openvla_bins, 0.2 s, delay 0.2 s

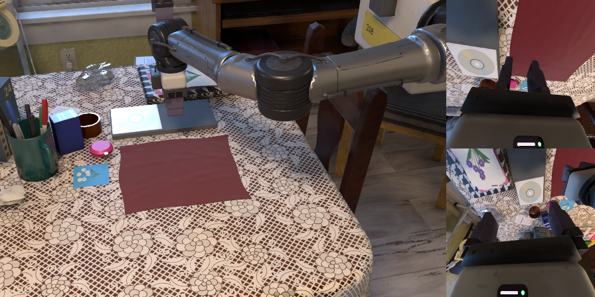R -146 -324 1263, -1 81 58, 21 57 -79, 94. L -115 -100 1236, 0 81 58, 20 57 -80, 29. Base. Camera 1471, 1 -81 -58

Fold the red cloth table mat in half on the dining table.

128 128 128 128 128 128 255 128 139 139 128 128 128 80 128 128 128
